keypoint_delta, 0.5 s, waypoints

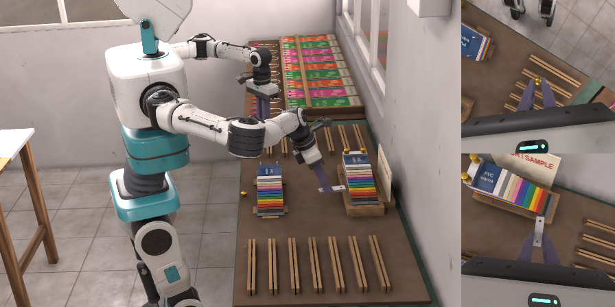R 226 936 1547, 38 93 5, 13 0 -99, 21. L 58 914 1984, 0 100 0, -58 0 81, 17. Base. Camera 1039, -3 46 89, 100 7 0

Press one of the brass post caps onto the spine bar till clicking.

R421501596503500472494500512 L506500491504500480495500518 B500500500
